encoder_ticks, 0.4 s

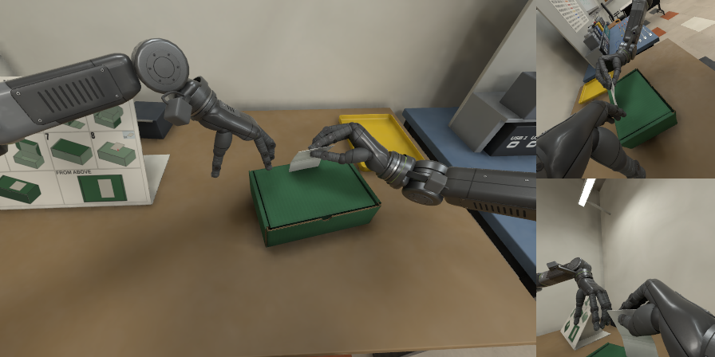R joints 107 53 -124 98 60 47 67, 536 -97 951, 1 96 -27, 66 20 73, 0, tips 15 42 124, 20 53 126, 4 51 124, -13 47 121, -28 49 109. L joints 110 36 -92 93 114 -62 -18, 510 52 929, -9 1 -100, -27 96 4, 93, tips 15 7 125, 21 -101 126, 4 -101 125, -13 -102 122, -28 -101 104. Torso joints 180. Base. Head 0 37. Camera 165 0 1262, 69 0 -73, 0 -100 0
3264,2650,632,3161,2734,2585,2813,0,15,42,124,20,53,126,4,51,124,-13,47,121,-28,49,109,3302,2453,1006,3102,3345,1341,1839,93,15,7,125,21,-101,126,4,-101,125,-13,-102,122,-28,-101,104,180,0,0,2048,2049,2468

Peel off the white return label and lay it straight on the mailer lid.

3239,2695,652,3211,2701,2536,2833,0,13,66,112,19,32,116,4,48,122,-11,42,118,-28,50,109,3301,2453,1006,3101,3345,1342,1838,93,15,7,125,21,-101,126,4,-102,125,-13,-101,122,-28,-102,104,181,0,0,2048,2049,2469
